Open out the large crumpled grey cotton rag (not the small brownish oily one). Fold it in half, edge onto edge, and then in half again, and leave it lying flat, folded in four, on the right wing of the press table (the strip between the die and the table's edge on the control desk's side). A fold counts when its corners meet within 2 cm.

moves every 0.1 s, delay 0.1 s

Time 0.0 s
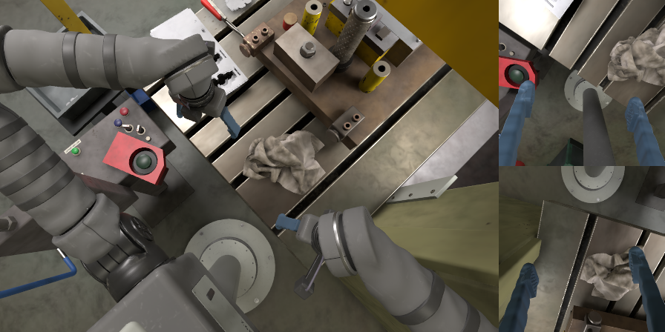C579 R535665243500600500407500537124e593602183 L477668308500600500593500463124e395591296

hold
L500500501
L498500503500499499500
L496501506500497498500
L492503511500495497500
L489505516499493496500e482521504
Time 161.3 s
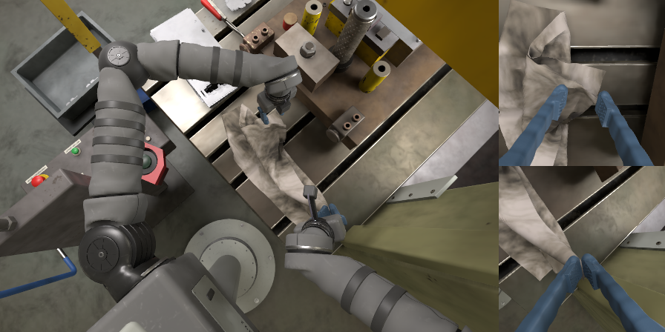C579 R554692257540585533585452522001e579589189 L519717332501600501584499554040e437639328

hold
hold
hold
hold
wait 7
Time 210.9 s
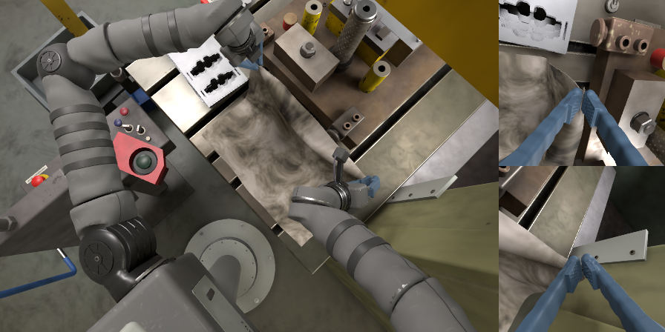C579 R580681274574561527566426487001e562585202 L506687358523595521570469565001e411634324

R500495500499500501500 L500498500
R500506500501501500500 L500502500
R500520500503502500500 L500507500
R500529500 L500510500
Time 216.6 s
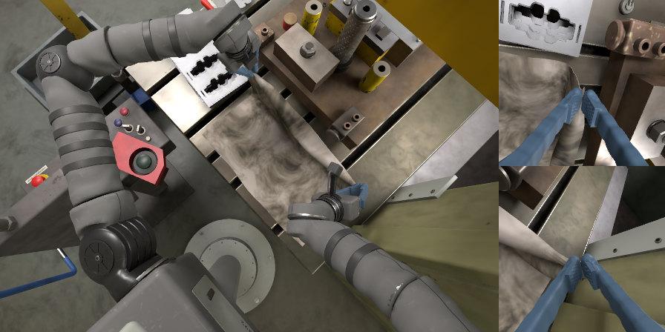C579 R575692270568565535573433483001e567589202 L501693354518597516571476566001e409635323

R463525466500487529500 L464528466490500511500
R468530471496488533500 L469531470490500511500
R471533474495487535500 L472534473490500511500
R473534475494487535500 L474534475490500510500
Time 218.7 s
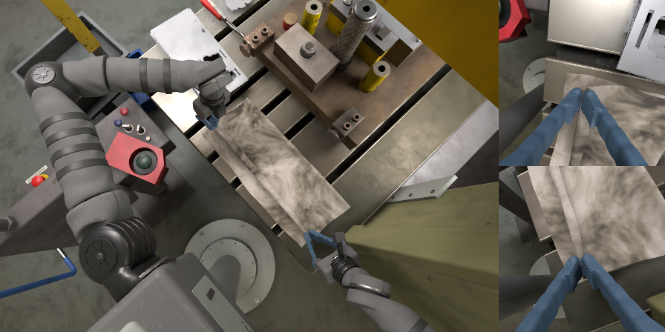C579 R546723240469585544588508547001e609626154 L471724326487599488572517567001e398643319

hold
hold
hold
hold
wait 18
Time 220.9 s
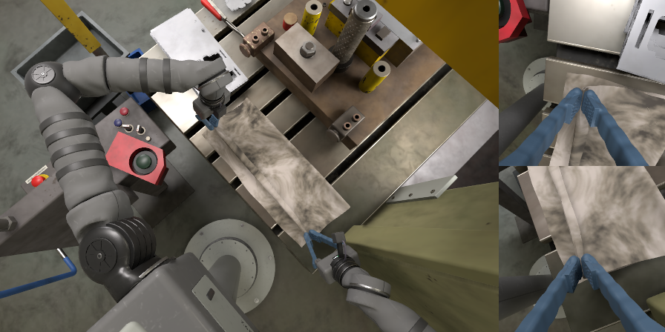C579 R546723240469585544588508547001e609626154 L471724326487599488572517567001e398643319

hold
hold
hold
hold
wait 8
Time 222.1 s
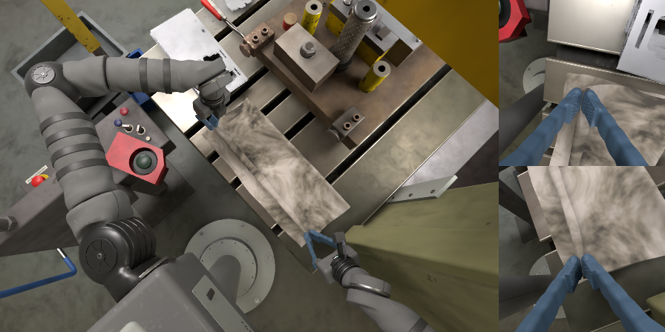C579 R546723240469585544588508547001e609626154 L471724326487599488572517567001e398643319

hold
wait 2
R496507494501498500500 L496507497503500499500
R493515489502497499500 L491515493505500497500
R491521485502495499500 L488521490508500496500
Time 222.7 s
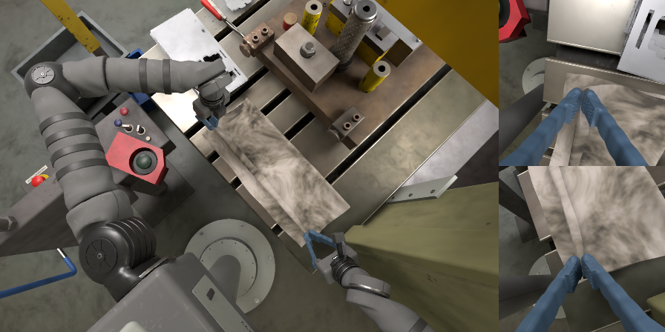C579 R545724239469584544588508548001e609626154 L470725325488599490572516567001e398643319

R492523485503495498500 L487523489509501495500
R494523486503495499500 L489524490510501495500
R494522487504495499509 L491523491511501495510
R496516491 L494516493508500496509
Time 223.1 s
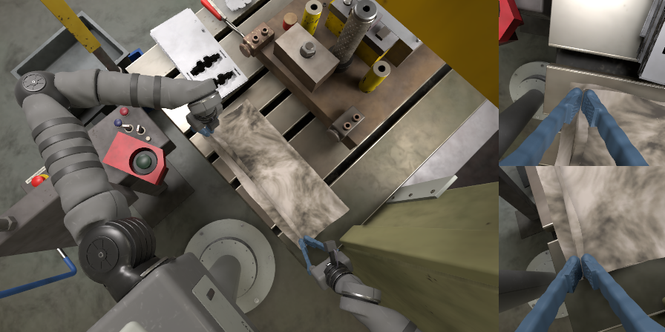C579 R543731235468584545585505552001e611634151 L467732322492600499573506568001e392646316

R497509494502498500517 L496509495505500498517
R498503497 L497502497
R498499497500499500508 L497498497501500500522
R497496496 L497495497
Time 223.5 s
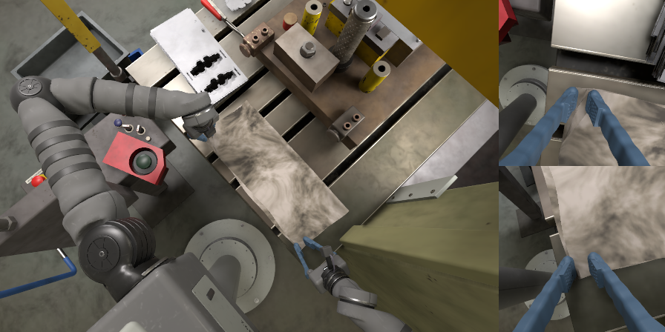C579 R542734233467583546584503554023e612639148 L465735321495600505574500568021e388648314

R497493496500500500506 L497492497500500500506
R498489497 L497488497
R499483498500500500512 L498483498500500500512
R499472498499499501500 L500472499
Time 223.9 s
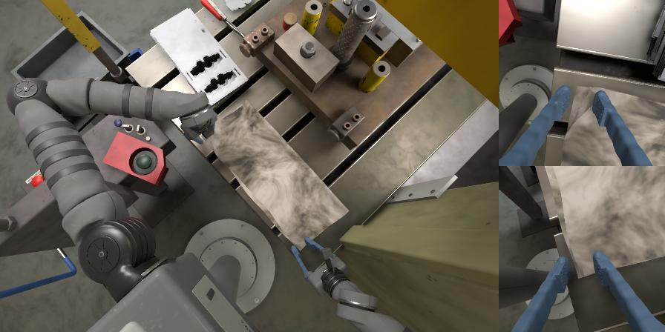C579 R541732231467583546584503555037e612638147 L464732320495600505574500568037e387648313

R499464498498499502500e495465494 L501463499
R499469499498499502500e495472494 L501468499
L501479499
hold
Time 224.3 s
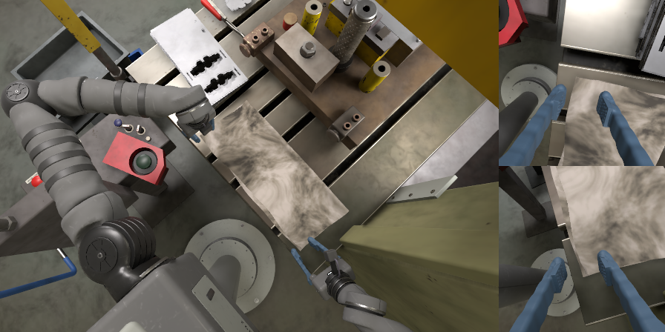C579 R541722231465583544583505555044e610629146 L464722319495600506574500568044e385647311

hold
hold
hold
R490500519501506510500 L506496502500494498500
R479501537503511520500 L512492503500488496500
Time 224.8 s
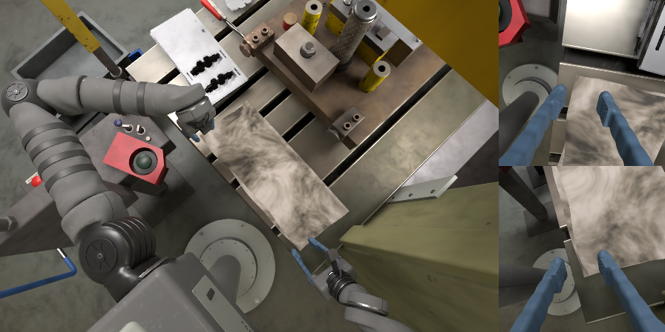C579 R541721231465583544583506555044e610628145 L465721319495600505574500568044e385647311

R471501552504516528500 L520489504500482495500
R469500556505518531500 L525489503500480494500
R470499554506519532500 L529490501500480494500
R472499551506519533500 L533492500500480494500
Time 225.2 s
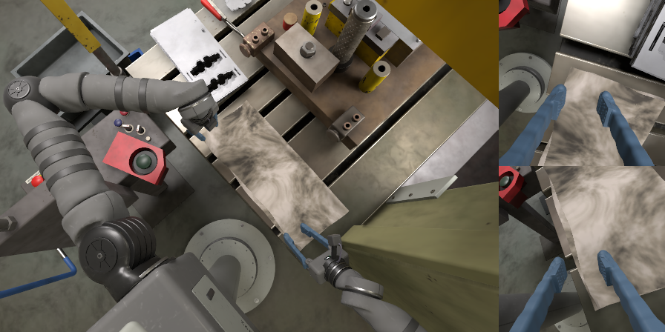C579 R533722244453572551586524544044e611638152 L469718320499600505562497578044e387646313

R474498547506520533500 L536494498500480494500
R476498544506520534500 L540495497501479494500
R479497540506520533500 L542496496501479494500e532491517
R482498536506520532500 L544497495500478494500
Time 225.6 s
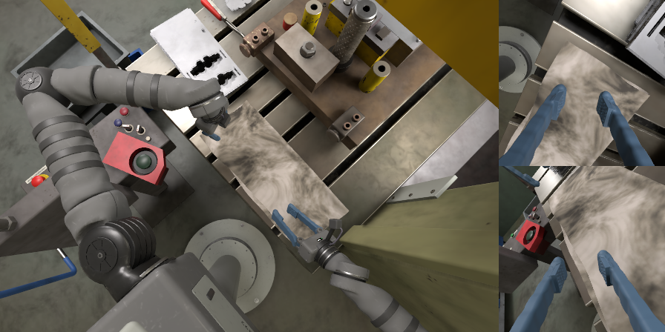C579 R524721259444551565581551530044e610662154 L480716320504600506544493590044e394644317

R484498531502519525500 L549499494499473495500
R486500527497517518500 L555501491499467495500
R488500524494516512500e460567498 L560503488498462496500
R490501520490515508500 L561505486497460496500
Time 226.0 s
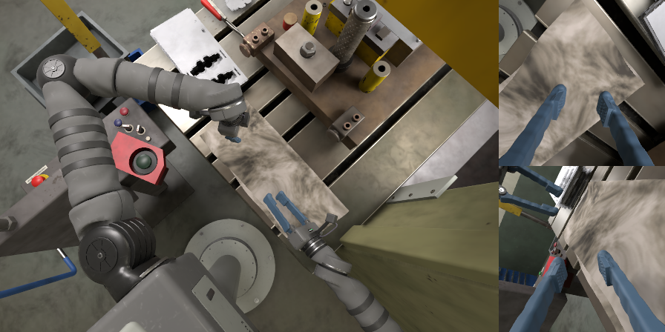C579 R518721270445533577567572517044e601690151 L495716318507600507517492598044e408641323

R490503515484517501500e472537522 L557506486497463497500
R492505512477519493500 L552507486497466497500
R493507509472520487500 L546510487498469497500
R494509506469521483500 L543512488498470497500
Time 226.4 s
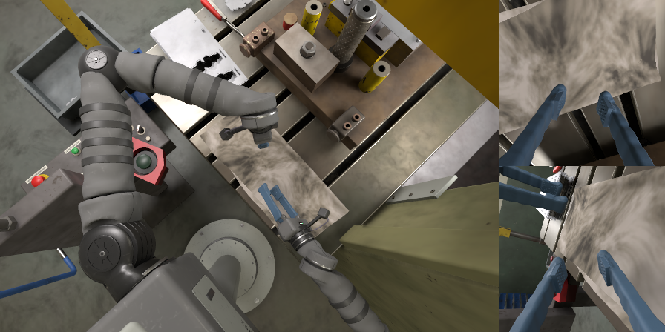C579 R515722275456543579565576495044e592703156 L513717314507600507477495597044e427642328

R494511501468521481500 L538516489498470497500
R495512498468521481500 L534517490498471497500
R497509497476516484500 L524514492499478498500
R498505497485509490500
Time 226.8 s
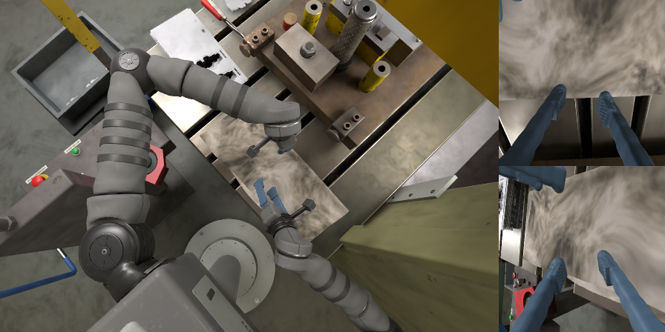C579 R513725276482573566571556457044e586701181 L525722310507600507447498585044e441646329

R500502498
L502501499500498499500
hold
hold
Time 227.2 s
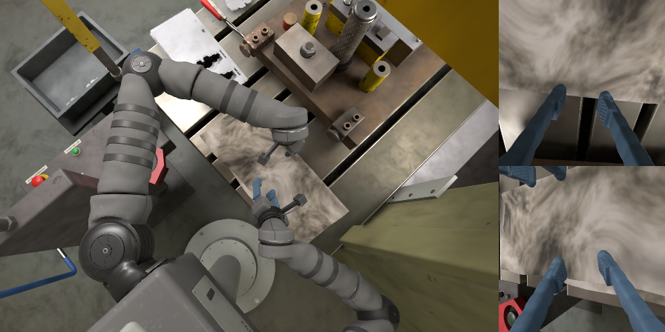C579 R512726276494581558571544445044e582698192 L529724309507599507438499578044e445648328

hold
Re491512497
Re483524493
Re474535490
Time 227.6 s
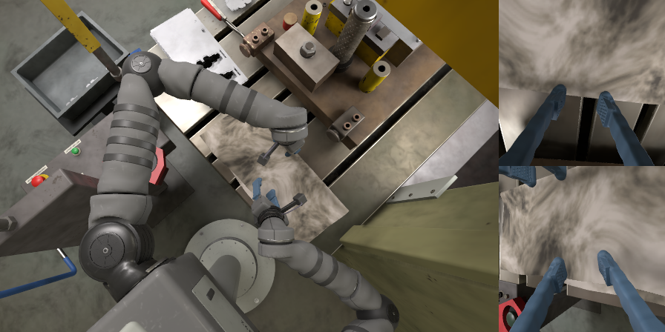C579 R512726276494582557571544445044e582698192 L529724309508599507437499578044e444648328

R500500500e470538488
Re467538488
hold
hold
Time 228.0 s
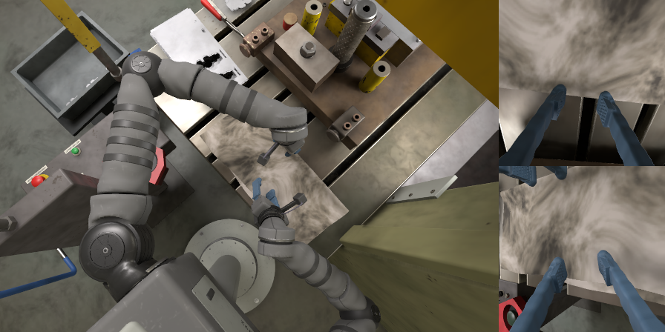C579 R512726276493582557571544445044e574708189 L529724309508599507437499578044e444648328

R501501500500501499500
hold
hold
hold
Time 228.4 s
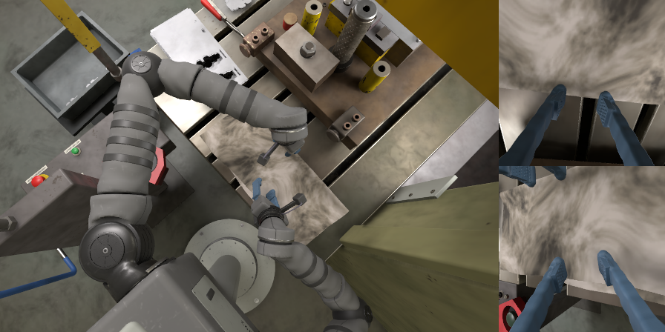C579 R512726276494582557571543445044e571712188 L529724309508599507437499578044e444648328

R494505504495503493497e484497521 L508507495501498498500
R488509509490506486495e470492542 L516514491502496497500
R484511512486509481500 L521519487503495495500
R485511512485511478500e461472564 L521520488504494495500
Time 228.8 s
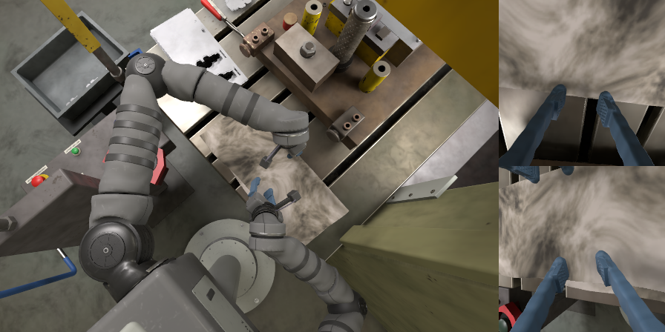C579 R510728277502585552572535440039e567711192 L531726307509599508436499577044e446649328

R488511509485511477500e471454566 L518519489504494494500
R492511507486510477500e481439565 L513519492504494494500
R497513504489508483500e489449547 L508519496
R501514501e495468526 L504518498
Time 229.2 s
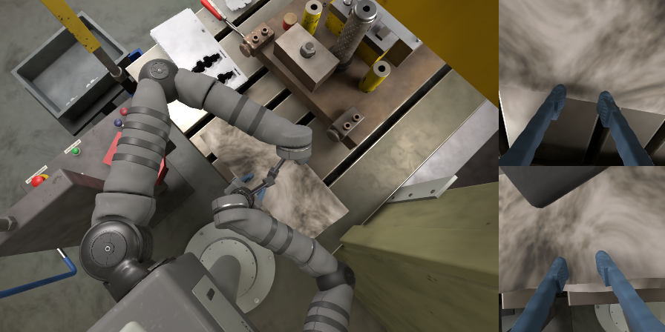C579 R506732280528589536570507429039e557700212 L537732304514598513431500572044e451654327

R502515500e499487509 L502516499
R500513499499501499490e502495502 L501513499500500500488
Re502497501 L501509501
R498508498500500500490 L501508501500500500490
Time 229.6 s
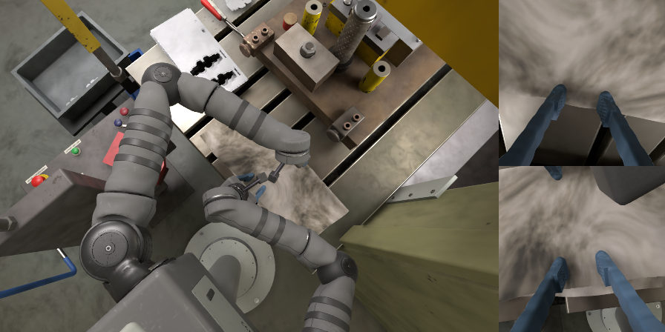C579 R507735280535588532567500426038e556691219 L537736304515598515430500571044e452657327

R498508498499500501490 L501507502499500500490
R498508497499500501490 L501507502500500500490
R497507497499500501490e501500499 L502507503500500500490
R497507496499500501491e502497501 L502507504500500500490
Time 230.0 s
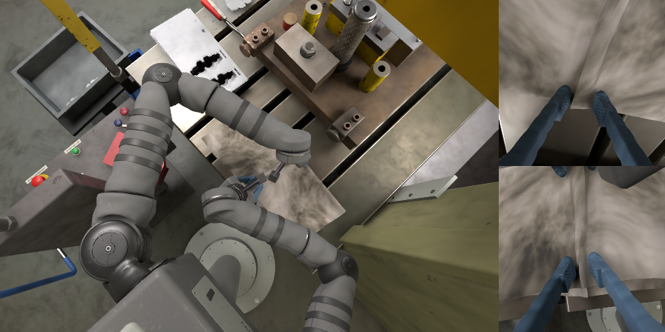C579 R506736280535588532567500426015e556690220 L538736304515598514430500571032e452657327

R497506496499499501493e502496501 L502507504
R497506496499499501495 L502507504500500500490
L502506503500500500490
R497505497499500501500 L502506502500500499491
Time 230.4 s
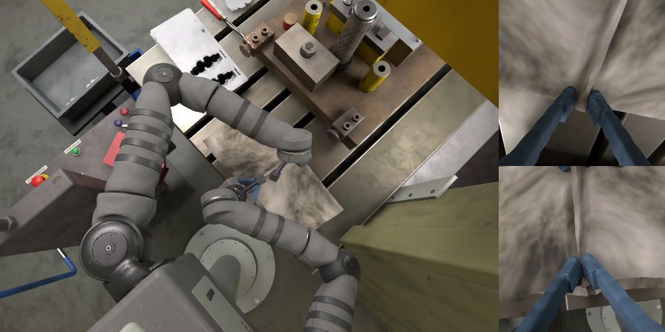C579 R506736279535588533568500426002e557688221 L538736305515598514430500571013e453657327

L501505502500500499494
hold
hold
hold
R499501497505496509500 L499498502498501497500
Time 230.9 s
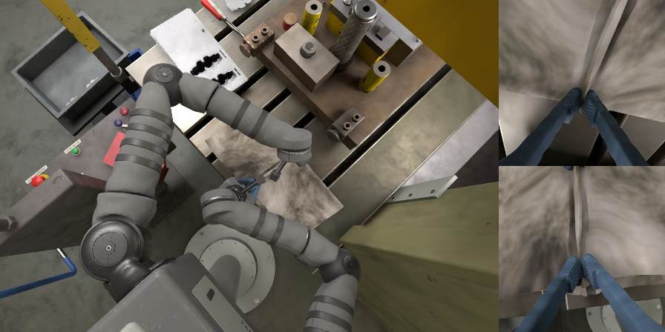C579 R506736279535588532567500426002e557688221 L539737305515598514430501571003e453657327

R500495497511492517500 L498492502496502493500
R501488497517489524500 L497484502495503490500
R502480499520488526500 L497477501494503489500
R501473501522487527500 L497472502494503489500e464493502
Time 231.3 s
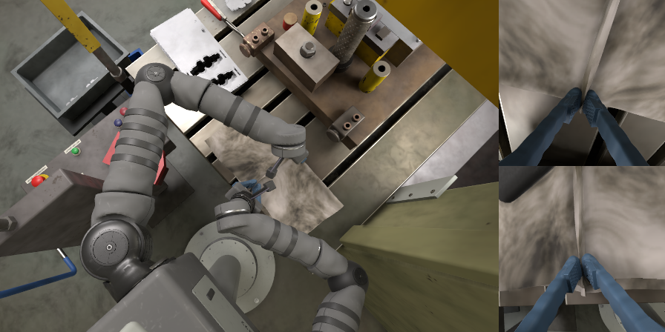C579 R506734279518588544571519432002e563695213 L538734305522597510432508573003e448658327

R500469502522487527500 L497469502494503490500
R499466502519490527500 L497466503496502494500
R499462502515494526500 L496464504498501500500
R498459503511497525500 L495461505500501505500
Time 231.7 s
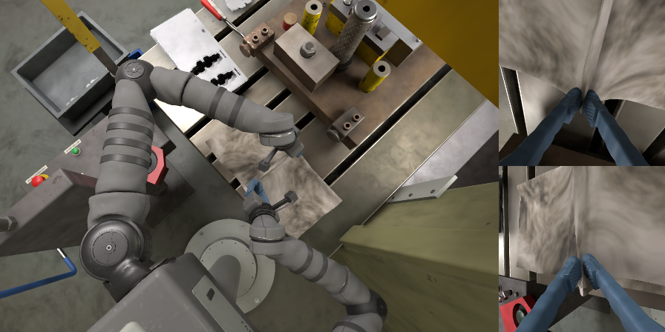C579 R506726279488578562568552448002e577702194 L537725306531595504435518574003e438656328

R498455503509498525500 L495457505501500508500
R497452503508499525500e512504476 L494452506501500509500
R497452503508499524500e508504479 L495452506501500509500
R497463502506499518500e505504486 L496463504501500507500
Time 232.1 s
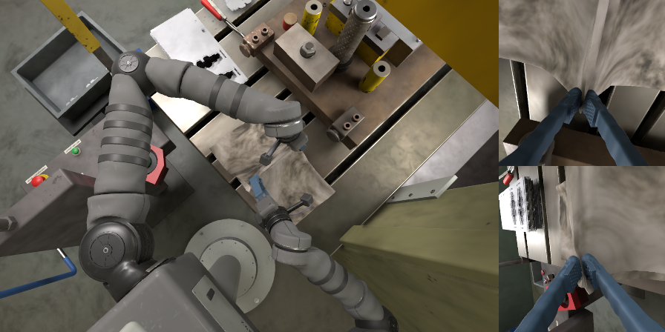C579 R505712280468566568552572455002e583703185 L535712307524597504434513574003e439648329

Re502502492 L497478502
hold
hold
hold
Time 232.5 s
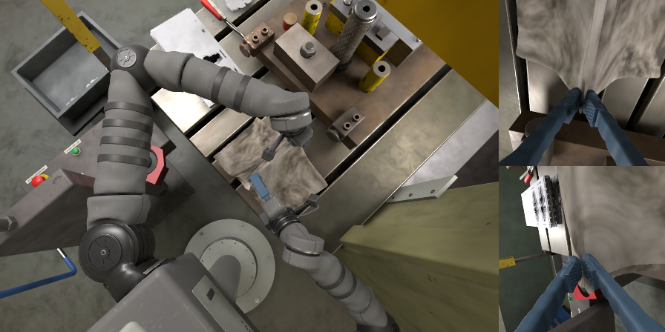C579 R504705280460558570544580459002e584703181 L534704308519598505433509574003e441642329

hold
hold
hold
hold
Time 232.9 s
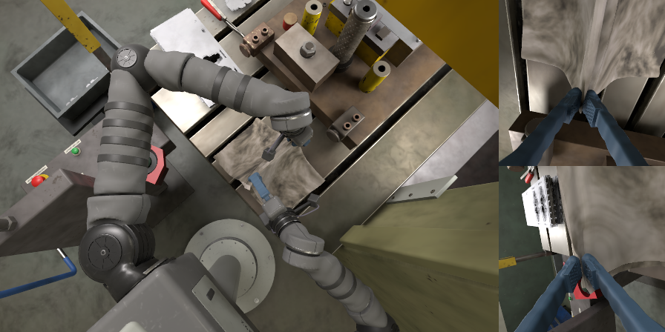C579 R504705280460558571543580459002e584704181 L534704308519598505433509574003e442642329

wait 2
R498484503504499503500 L498484503500500502500
R495467506507498506500 L495467506501500504500
R493452508511497509500 L493452509501499505500
R492447508512497510500e498499504 L492446510501499505500
R492445508513497511500e496502504 L491444510501499505500
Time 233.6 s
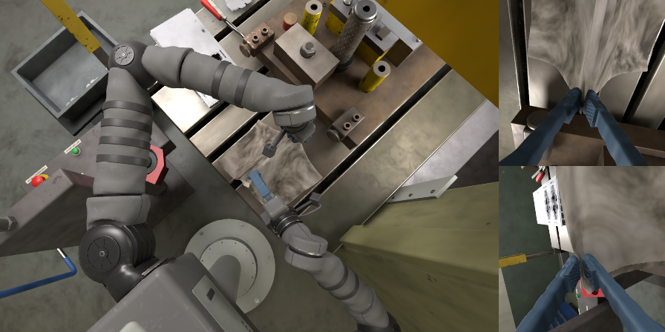C579 R503697282456552573540584464002e584702182 L533697309516598506433507574003e442637328

R492445508513497511500e495502506 L491444510501500505500
R492445508513497511500e495501507 L491444509501500505500
R492447508512497511500e494501508 L491447509500500505500
R494461506509498508500 L494461506500500504500
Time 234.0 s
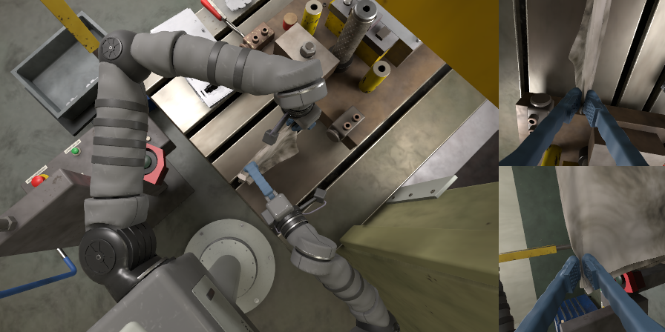C579 R501680284449537578531592477002e583702184 L530680313512599507432503574003e442627327

R497477503 L496477504
hold
hold
R499499500501500501500
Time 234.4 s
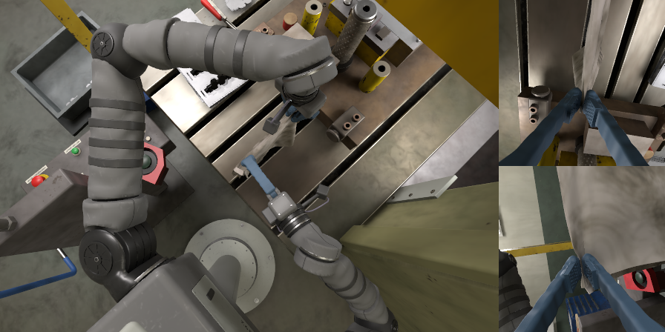C579 R500671286445527579525595484002e582702186 L529670314508599507432501574003e443621325

hold
hold
hold
hold
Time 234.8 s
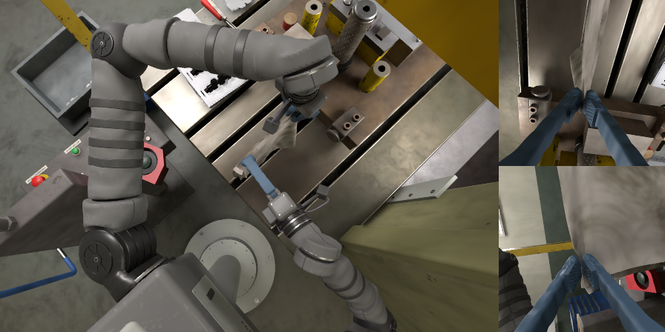C579 R499670286445526579525596485002e582703186 L529670314508599507432500574003e443621325

hold
hold
hold
hold
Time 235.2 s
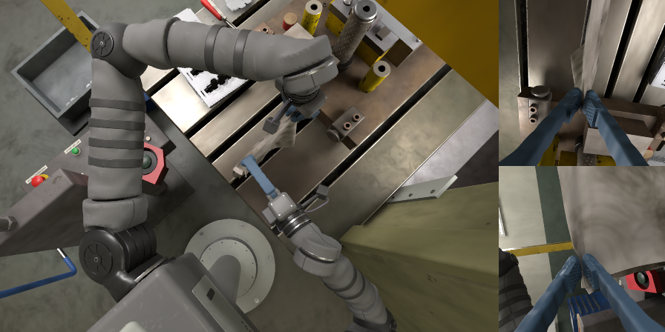C579 R499670286445526579524596485002e582703186 L529670314508599507432500574003e443621325

hold
hold
hold
hold
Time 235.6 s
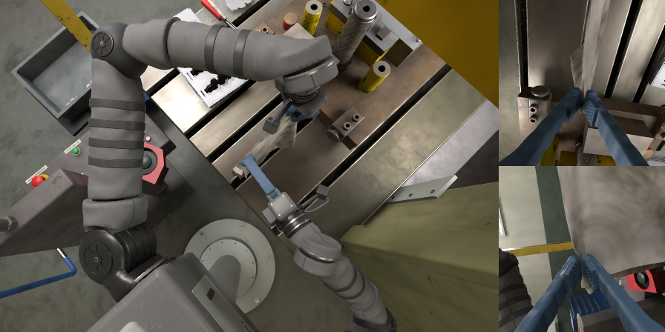C579 R499670286445526579524596485002e582703186 L529670314508599507432500574003e443621325

hold
hold
hold
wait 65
R493503507503500502500 L493502508
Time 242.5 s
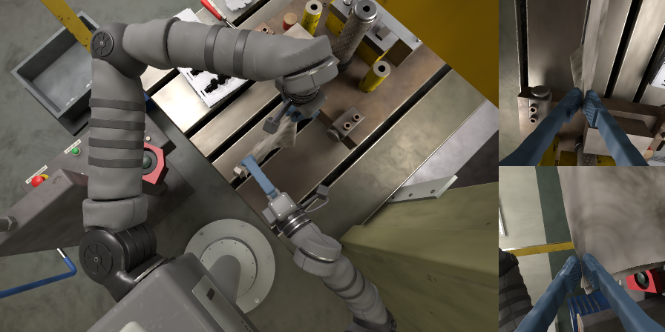C579 R499670286445526579524596485002e582703186 L529670314508599507432500574003e443621325

R486506514506500503500 L487503515
R484510516509500505500 L485506517
R489513512509501504500 L489509512
R500518501503501501500 L500516500500500501500
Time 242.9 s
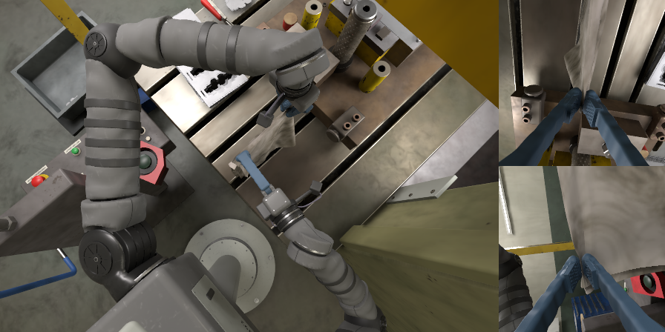C579 R496672290444520581521597491002e577707186 L525671318508599507432501574003e440622325

R509522490495501496500 L509522491499500502500
R516520483490500494500e521487489 L516521484498500503500
R519516479488499494500e527480490 L519517480
R520512478488498494500e529476490 L521512478498500502500
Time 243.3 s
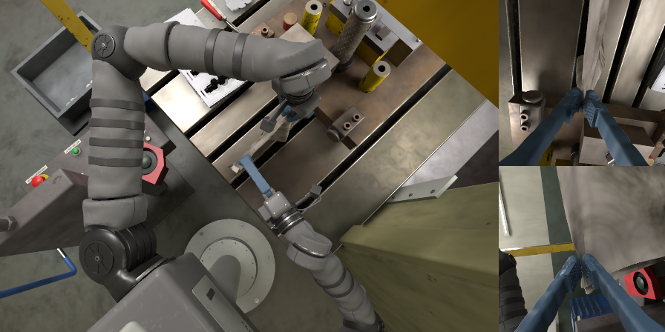C579 R498678287445524580524596487002e577710182 L528677316506600506432500574003e441624326

R522511477488498494500 L522511476498500502500
R524514475487498494500 L524515474497500502500
R526520472486497494500 L526521472496500502500
R528528470484497494500 L528529471496500502500
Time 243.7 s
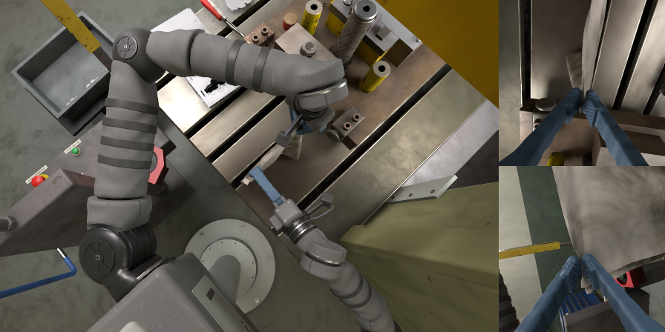C579 R505682280446537575530592476002e586703178 L534681308504600503432500574003e450625325

R529533469484497493500 L529535469496500502500
R529537469484498491500e523478474 L530539469496500502500
R529538469485499489500e519480477 L529540469496500501500
R528541469485500488500 L529542469496500501500
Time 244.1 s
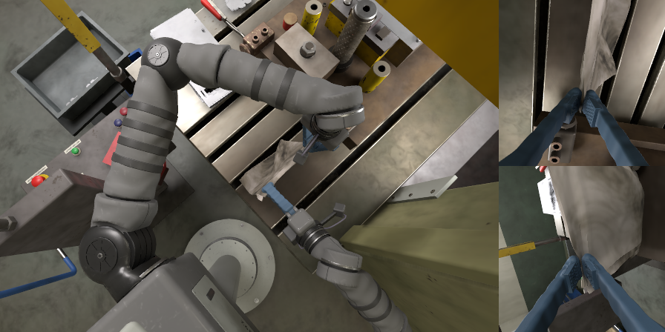C579 R514692270448553567538585462002e595695170 L543691299501600499432501574003e462630324

R528542469485500487500 L528543469496500500500
R528542470485500487500 L528544470496500500500
R527542471484500486500 L527543471496500500500
R527540472485501484500 L527542472496500500500
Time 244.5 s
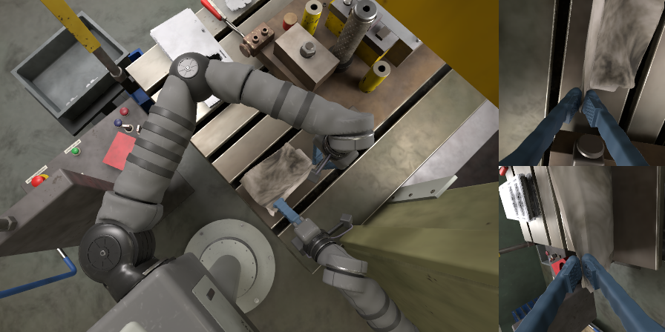C579 R523705261456569557548572450002e600690163 L552705289500600495432504573003e473639322

R526540472485501483500 L526541472496500501500
R526538473486500481500 L526540473495500501500
R525538473486500481500 L526540473495500501500
R525537474486500481500e504488510 L525539474495500500500
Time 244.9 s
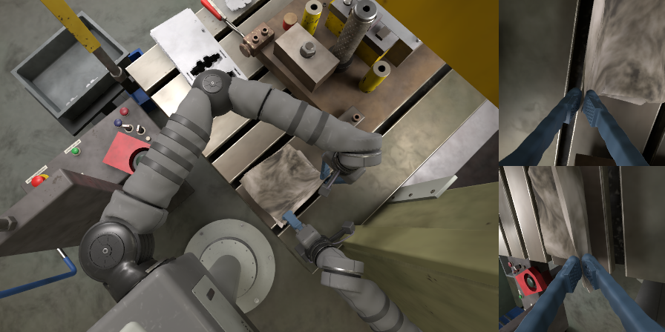C579 R530718252470584546559554440002e603684161 L560717281498599490432506573003e482647317

R524536474486500481500e502490513 L524539474496500500500
R523536474486500480500 L524538474496500500500
R522533476486500481500 L523536476496500500500
R516524482490500486500 L516526482
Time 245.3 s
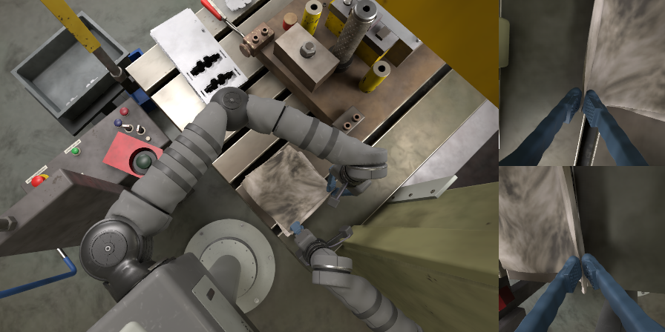C579 R538729244488594533567532433002e604681163 L568729272497599485432509573003e491656312

L509515490498500500500
hold
hold
hold
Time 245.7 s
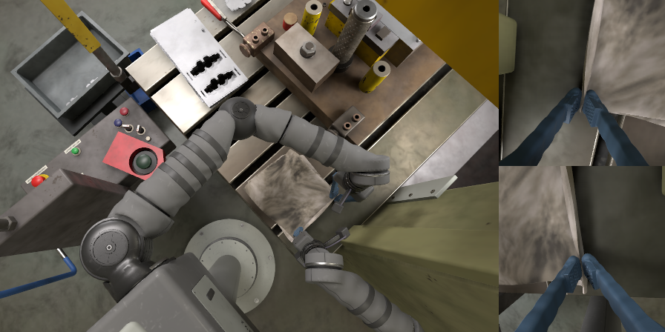C579 R541734241497596527570521432002e604679167 L571734269496598483432510573003e495661308

hold
R494489506504500506500 L495488507502500499500
R488478513509499513500 L489476514503500499500
R482467518513499518500 L483465520504500499500
R480462521515499521500 L480461522504500499500
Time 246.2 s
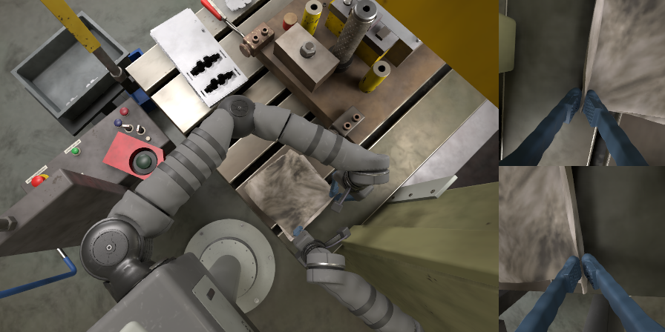C579 R540731242493595529569526432002e604679165 L570732270497599484432510573003e493659309

R478460523516499521500 L478459524504500499500
R478458524516499522500 L477458526504500499500
R476457525516498522500e494518484 L476457527504500499500
R476456526516499522500 L475456528505500499500
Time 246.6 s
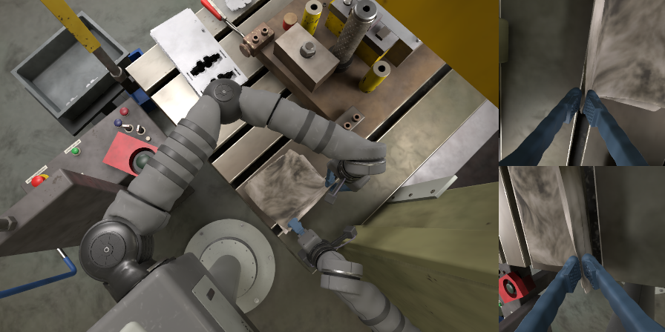C579 R533719249473586544561550439002e604682158 L563720277499599489432508573003e486650315

R474453527516499520500 L474453528505500499500
R473449528516499517500 L474450529505500500500
R472445529516499515500 L472446530504500500500
R471443530516500514500 L471443531504500500500
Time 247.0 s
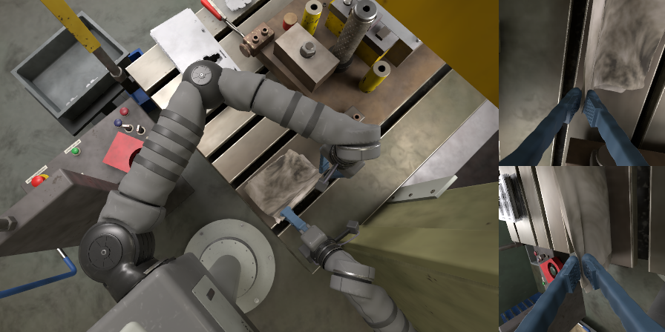C579 R526705257455570556549571450002e602687157 L556706286501600494432505573003e477641320

R470443531516500514500e487514527 L469443532504500499500
R469445532516500514500e484518530 L469445533505500499500
R469452533516500514500e479524530 L468453534505500499500
R468460534516500513500e474528530 L468461534505500500500
